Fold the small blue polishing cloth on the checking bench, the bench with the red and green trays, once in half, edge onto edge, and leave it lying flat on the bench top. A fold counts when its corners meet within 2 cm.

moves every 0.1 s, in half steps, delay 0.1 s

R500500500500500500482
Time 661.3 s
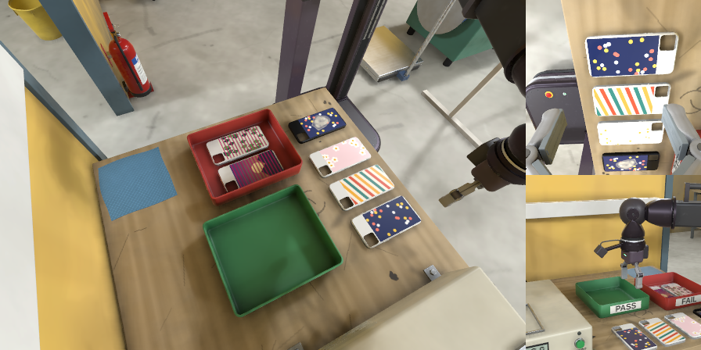C562 R590600294500600499410500457070e592551319

R485500502500504500500
R459500505500512500500
R430500507500520500500
R409500510500526500500
R401500512500528500500
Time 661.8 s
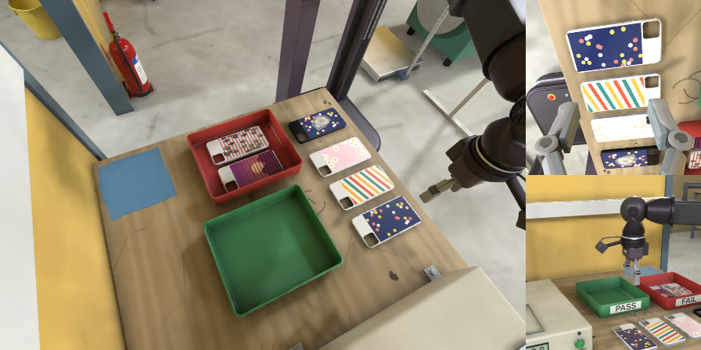C562 R579600295500600499405500467052e584551319

R400500510501528502500
R400500510501528502500
R398500511500528500500
R398500511500528500500
R398500511501530502500
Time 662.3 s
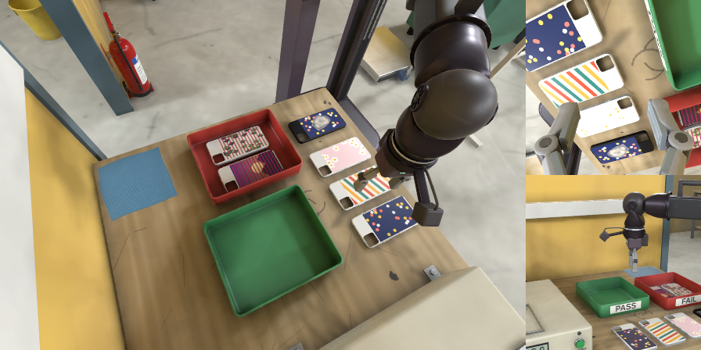C562 R551600298500600500400500494052e560551321

R400500510501530502500
R400500510501528502500
R398500511501528502500
R398500511499528503500
R398500511499528503500
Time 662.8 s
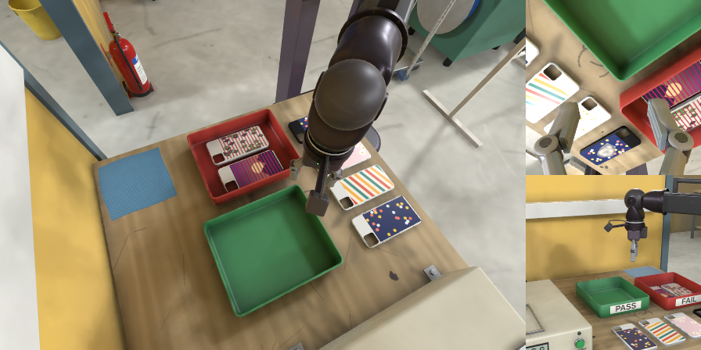C562 R523600300500600500402500522052e536551323

R398500511500528500500
R398500511500530500500
R400500510501530502500
R401500512501528502500
R398500511501528502500
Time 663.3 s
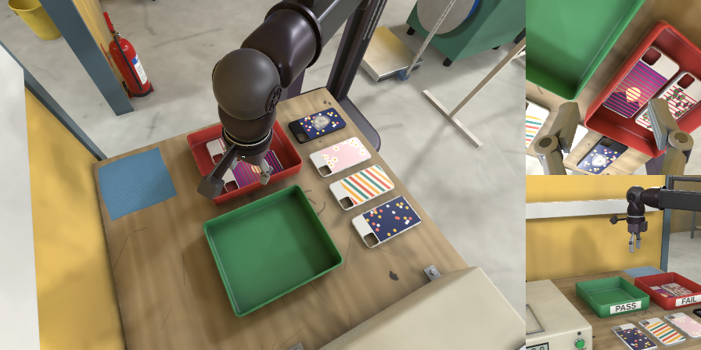C562 R495600303499600500412499548052e511551324

R398500511500528500500
R400500510500528500500
R400500510501528502500
R398500511501530502500
R398500511501530502500
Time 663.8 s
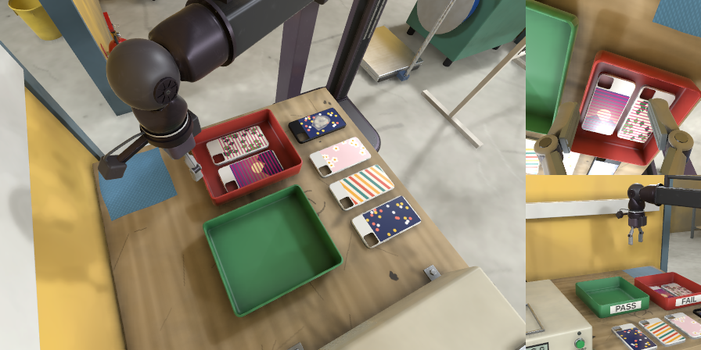C562 R464600306499600501430499572052e480551326

R398500511501528502500
R399500513501528502500
R401500512500528500500
R414500509498524501500
R433500508499520503500
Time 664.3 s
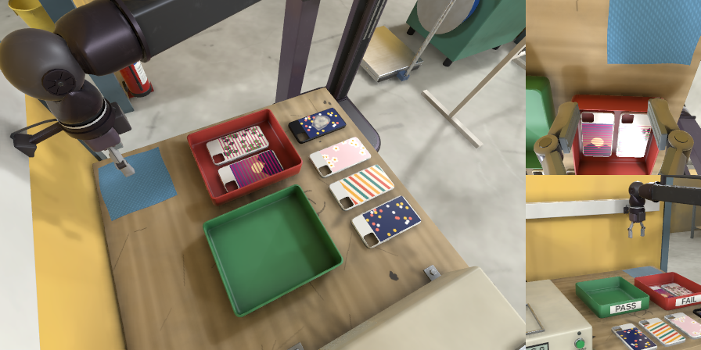C562 R439600309500600501449499586052e459551326

R461500504501512502500
hold
hold
hold
R500502500
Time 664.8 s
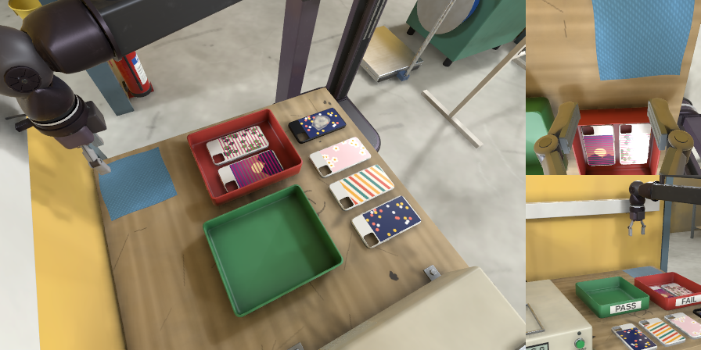C562 R432600310499600502456498590052e450551327

R500512500e498512501
R500524500e498524501
R500536500e500536500
R500546500e500542500
R500554500e500544500
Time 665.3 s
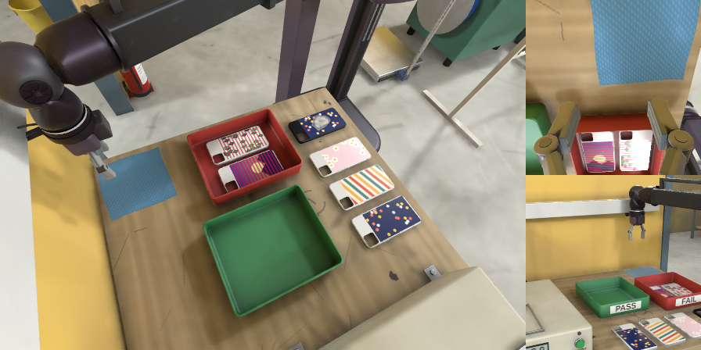C562 R432607310499600502456498590052e450559327

R500556500e500544500
R500556500e500544500
R499556498e500544500
R499558498e500544500
R502556499e500544500
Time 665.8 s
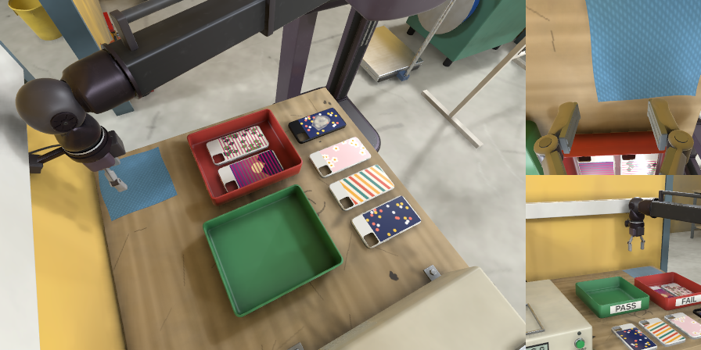C562 R432619310499600502456498590052e450569327

R502556499e501544502
R500556500e500544500
R500558500e498544501
R500556500e498544501
R500558500e500544500
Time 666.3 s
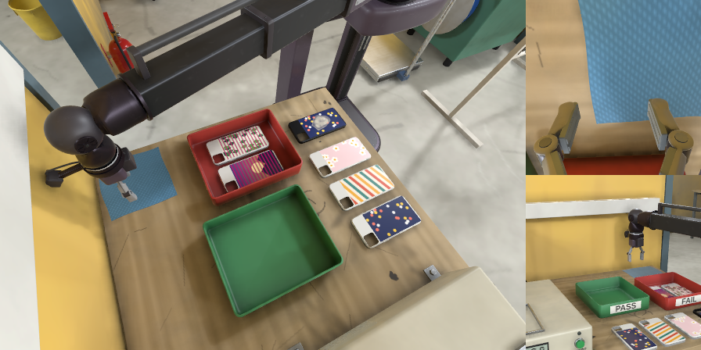C562 R432631310499600502456498590052e450581327

R500556500e500544500
R500554500e500544500
R500550500e500544500
R500540500e500540500
R500524500e500524500
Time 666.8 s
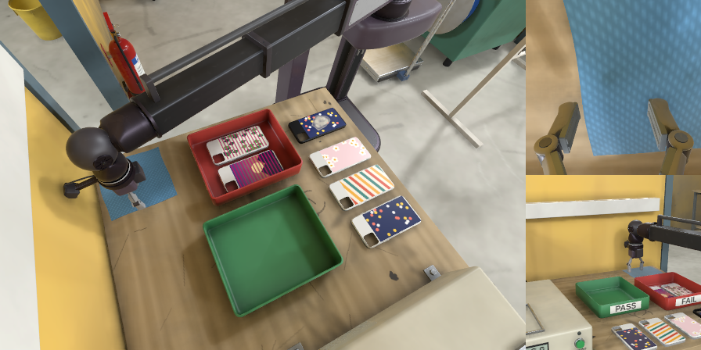C562 R432644310499600502456498590052e450594327

hold
hold
hold
hold
R497500490
R494500485499500498500
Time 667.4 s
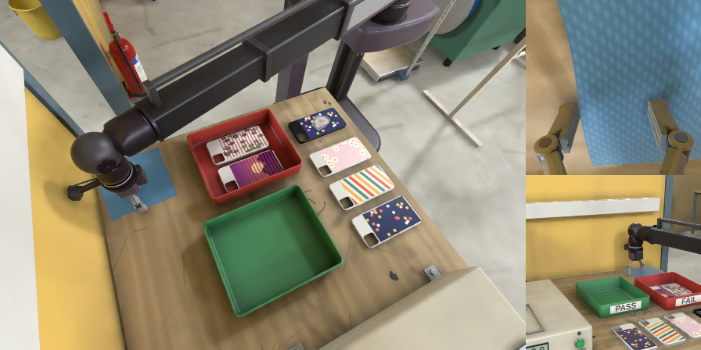C562 R432646310499600502456498590052e450597327

R496500489
R498500497
hold
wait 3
R500502500
hold
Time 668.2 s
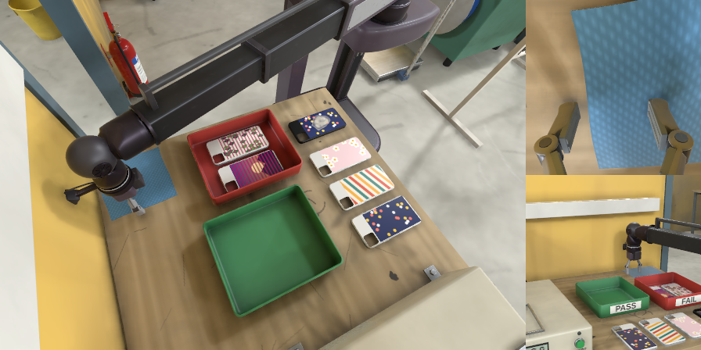C562 R431646308500600501456499590052e448597325

R500504500
R500504500
R500506500
R500508500
R500508500
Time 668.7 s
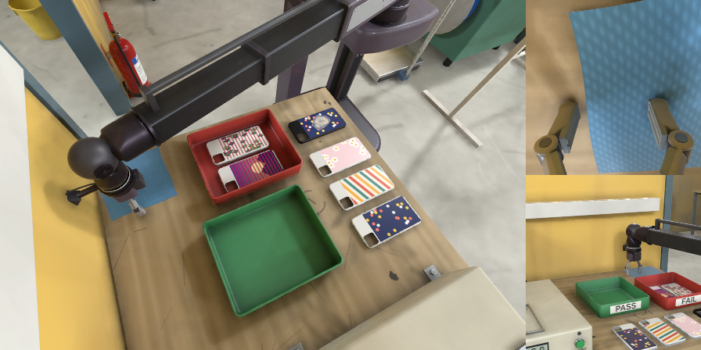C562 R431647308499600501456499590053e448598325

R500500500e500498500
hold
hold
hold
hold
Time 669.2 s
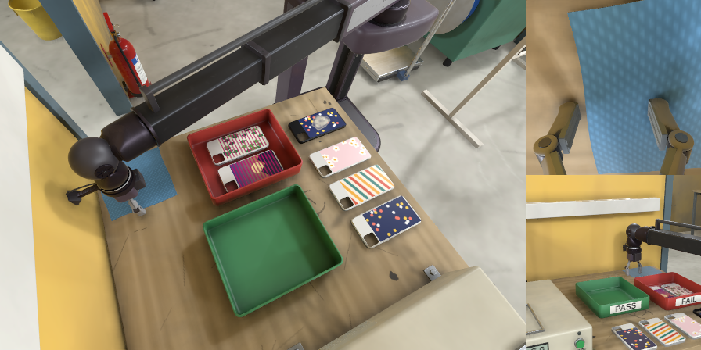C562 R431647308499600501456499590052e448598325

R500500500500500500491
hold
hold
hold
R500504496499500498497
hold
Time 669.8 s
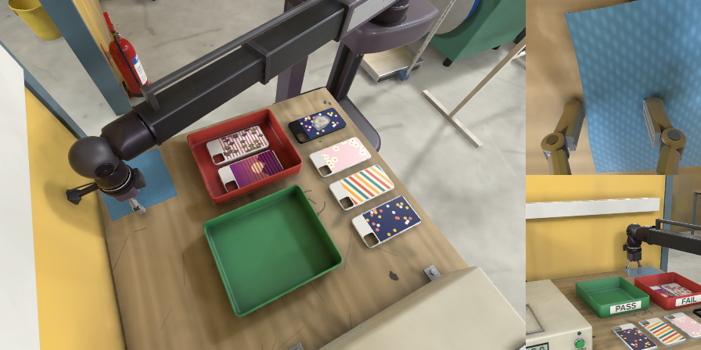C562 R431647308499600501456498590045e448598325

hold
hold
R501502497
R501500497
hold
R499500498
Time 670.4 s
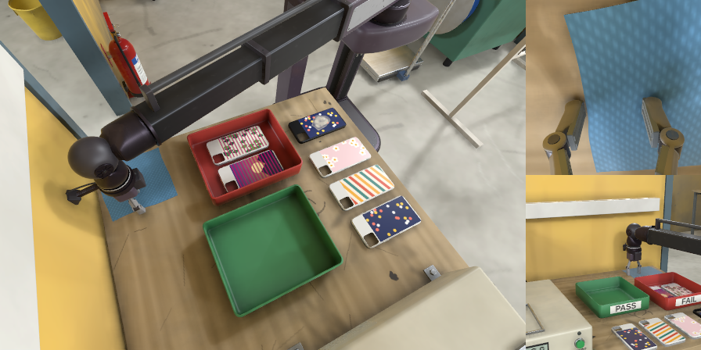C562 R431646308499600502456498590043e449598325

hold
hold
R501500497500500500490
hold
hold
hold
